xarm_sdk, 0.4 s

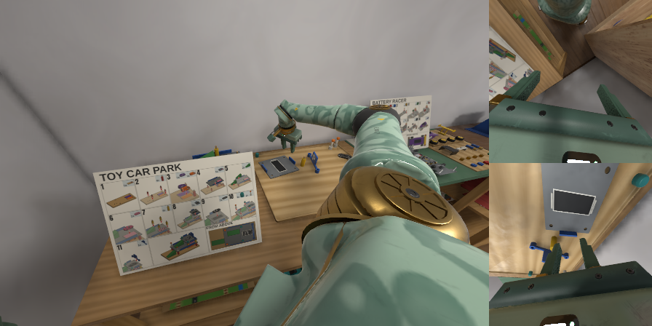R 356 -719 114, -6 -34 -94, 99 -16 -1, 36. L 386 138 263, -1 -1 -100, -1 100 -1, 110. Base. Head -54 39. Camera 142 -70 543, 46 -63 -62, -81 -59 0
right.set_servo_cartesian([356.1, -719.5, 114.4, -179.5, 20.1, 80.7])
right.set_gripper_position(276)
left.set_servo_cartesian([386.4, 138.1, 263.2, -179.6, -0.4, -179.5])
left.set_gripper_position(850)
base.move(0.0, 0.0, 0.0)
head.move(-53.9, 38.5)

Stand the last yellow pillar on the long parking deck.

right.set_servo_cartesian([289.1, -770.4, 100.0, -179.1, 20.2, 77.0])
left.set_servo_cartesian([386.7, 138.2, 263.0, -179.7, -0.4, -179.5])
